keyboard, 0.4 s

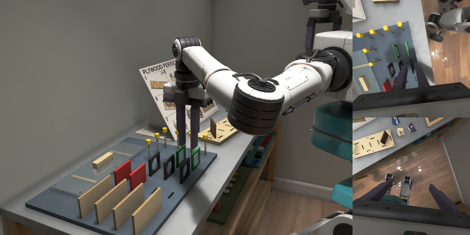R 553 188 1216, 0 100 0, 88 0 48, 128. L 25 361 805, 0 100 1, 86 1 -52, 27. Base. Camera 483, -1 34 94, 100 2 0

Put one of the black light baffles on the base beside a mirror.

L> a8 f25 s15 q4 x3
